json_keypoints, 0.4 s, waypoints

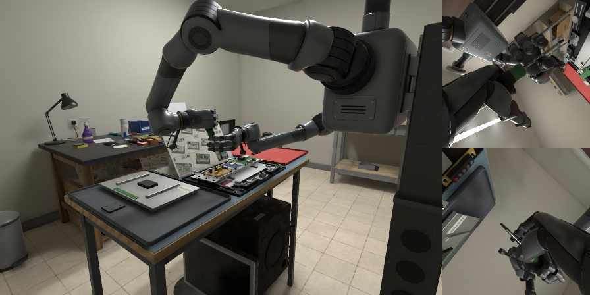R 499 200 182, 56 83 -5, -83 56 -3, 16, tips 17 31 124, 25 62 126, 6 65 125, -14 64 122. L 530 159 275, 41 -91 2, 91 40 -7, 25, tips 16 6 124, 24 -36 72, 6 -36 69, -13 -37 60. Base. Camera -131 809 370, 67 -71 -22, -73 -69 -1
{"right": {"points": [431.4, 101.2, 187.6, 513.7, 190.2, 182.7, 483.8, 210.5, 181.5], "thumb": [16.6, 30.6, 123.9], "index": [24.8, 61.6, 126.4], "middle": [5.6, 65.1, 125.2], "ring": [-14.0, 63.6, 122.1]}, "left": {"points": [481.2, 268.2, 272.1, 550.5, 167.7, 273.3, 509.2, 149.4, 276.6], "thumb": [16.5, 5.9, 123.6], "index": [23.9, -35.8, 71.7], "middle": [5.6, -35.9, 69.3], "ring": [-12.9, -36.9, 60.4]}, "base": [0.0, 0.0, 0.000]}

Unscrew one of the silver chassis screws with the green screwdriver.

{"right": {"points": [431.3, 101.1, 187.4, 532.6, 177.1, 183.1, 464.8, 223.2, 180.6], "thumb": [16.7, 7.7, 123.4], "index": [27.3, 85.3, 124.7], "middle": [5.6, 86.8, 124.6], "ring": [-16.3, 86.0, 121.2]}, "left": {"points": [481.1, 268.1, 272.3, 551.0, 167.8, 273.5, 508.3, 149.0, 276.9], "thumb": [16.5, 6.0, 123.5], "index": [23.8, -37.1, 69.1], "middle": [5.6, -38.2, 64.9], "ring": [-12.9, -39.4, 57.9]}}
